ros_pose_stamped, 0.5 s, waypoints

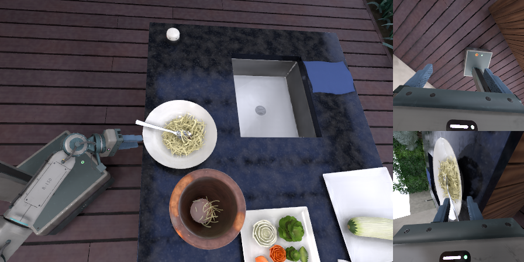R 405 -453 1005, 77 -42 -48, -46 16 -87, 36. L 450 378 1363, 0 0 -100, 0 -100 0, 110. Camera 268 -760 1840, 36 20 -91, 68 -73 11
right_pose: {position: {x: 0.4049, y: -0.4534, z: 1.0048}, orientation: {x: -0.470, y: 0.722, z: -0.448, w: 0.240}}
right_gripper: {position: 0.0356}
left_pose: {position: {x: 0.4501, y: 0.3783, z: 1.3630}, orientation: {x: -1.000, y: 0.000, z: 0.001, w: 0.000}}
left_gripper: {position: 0.1100}

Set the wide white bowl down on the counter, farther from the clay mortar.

right_pose: {position: {x: 0.3992, y: -0.4550, z: 0.9988}, orientation: {x: -0.441, y: 0.729, z: -0.451, w: 0.267}}
left_pose: {position: {x: 0.4504, y: 0.3783, z: 1.3629}, orientation: {x: -1.000, y: 0.000, z: 0.000, w: 0.000}}
